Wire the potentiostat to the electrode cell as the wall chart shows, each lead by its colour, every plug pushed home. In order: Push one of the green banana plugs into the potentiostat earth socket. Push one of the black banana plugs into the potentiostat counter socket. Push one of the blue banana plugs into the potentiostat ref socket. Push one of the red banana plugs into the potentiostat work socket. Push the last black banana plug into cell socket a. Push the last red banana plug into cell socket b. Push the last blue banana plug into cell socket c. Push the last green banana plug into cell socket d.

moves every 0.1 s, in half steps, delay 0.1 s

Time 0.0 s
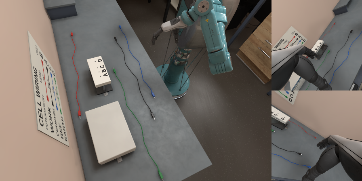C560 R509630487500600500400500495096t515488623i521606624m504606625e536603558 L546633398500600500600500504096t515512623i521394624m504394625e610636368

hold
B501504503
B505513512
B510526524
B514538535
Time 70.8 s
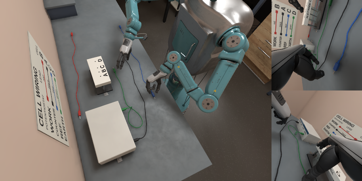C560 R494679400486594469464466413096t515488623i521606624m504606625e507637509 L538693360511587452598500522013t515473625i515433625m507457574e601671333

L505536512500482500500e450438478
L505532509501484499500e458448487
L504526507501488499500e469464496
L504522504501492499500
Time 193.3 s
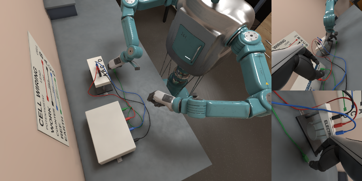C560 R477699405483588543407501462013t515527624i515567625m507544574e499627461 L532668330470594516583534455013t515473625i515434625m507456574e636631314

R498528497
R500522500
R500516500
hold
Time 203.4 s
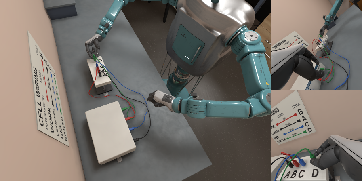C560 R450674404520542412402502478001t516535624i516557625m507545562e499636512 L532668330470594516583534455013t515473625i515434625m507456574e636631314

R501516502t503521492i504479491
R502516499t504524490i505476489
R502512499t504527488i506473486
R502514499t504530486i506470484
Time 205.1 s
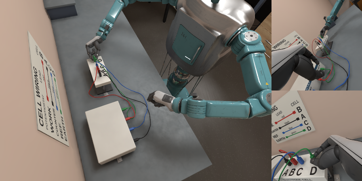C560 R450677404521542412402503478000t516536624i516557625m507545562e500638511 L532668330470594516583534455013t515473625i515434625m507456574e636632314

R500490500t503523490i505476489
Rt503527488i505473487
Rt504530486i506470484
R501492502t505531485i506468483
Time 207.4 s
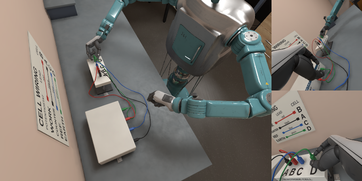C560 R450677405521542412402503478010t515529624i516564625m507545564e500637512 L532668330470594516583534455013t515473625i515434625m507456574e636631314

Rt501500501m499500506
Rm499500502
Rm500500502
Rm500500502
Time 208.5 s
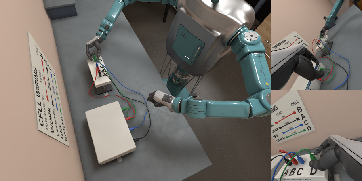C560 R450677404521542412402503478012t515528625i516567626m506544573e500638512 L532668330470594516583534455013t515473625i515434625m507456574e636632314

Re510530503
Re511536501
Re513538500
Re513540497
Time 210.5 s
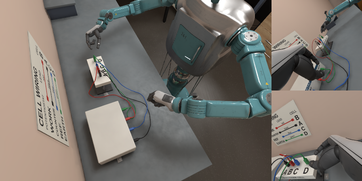C560 R450668420520543412402503479012t515528625i516567626m506544574e514664519 L532668330470594516583534455013t515473625i515434625m507456574e636632314

R519460564
R523462563e522466559
R527462562
R530466562
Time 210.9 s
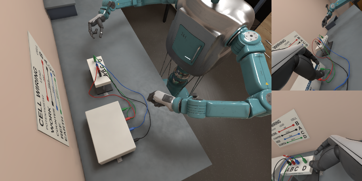C560 R453659434520543412402503479012t515528625i516567626m506544574e518656532 L532668330470594516583534455013t515473625i515434625m507456574e636632314

R533468560
R534472557
R529478548
R523486540
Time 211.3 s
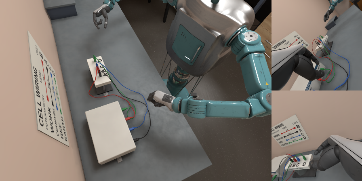C560 R460652447520543412402503479012t515528625i516567626m506544574e526649543 L532668330470594516583534455013t515473625i515434625m507456574e636632314

R514492525
hold
R501500502
hold
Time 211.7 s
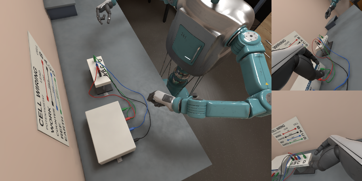C560 R464650452521542412402503479012t515528625i516567626m506544574e530652545 L532668330470594516583534455013t515473625i515434625m507456574e636632314

R500500500 Lt500502500i499498501
L514488502t500507500i499492501
L534472504t500513500i500488500
L548460506
L553458507
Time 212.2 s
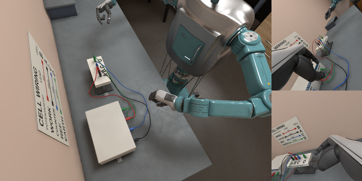C560 R464650452521542412402503478012t515528625i516567626m506544574e530652545 L535666331470594516583534455023t515479625i515427626m507456574e640631314

L553456507
L552454508i500499500e549476505
L549458508
L543464507
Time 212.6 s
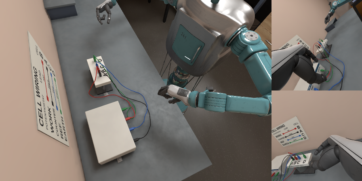C560 R464650452521542412402503478012t515528625i516567626m506544574e530652545 L546656332469594516583534456032t515486625i515421625m507456574e651626314

L528478504
hold
L501500502
hold
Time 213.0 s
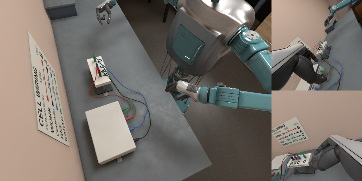C560 R464650452521542412402503478012t515528625i516567626m506544574e530652545 L553651333469594516583534455033t515486625i515421625m507456574e656624315

hold
hold
hold
hold
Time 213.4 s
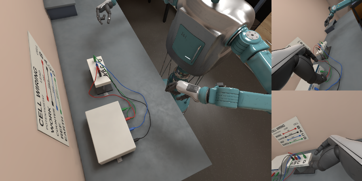C560 R464650452521542412402503478012t515528625i516567626m506544574e530652545 L553651333470594516583534455033t515486625i515421625m507456574e656624315

hold
hold
hold
hold
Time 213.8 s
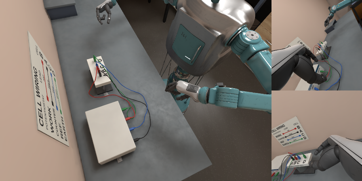C560 R464650452521542412402503478012t515528625i516567626m506544574e530652545 L553651333470594516583534455033t515486625i515421625m507456574e656624315

done
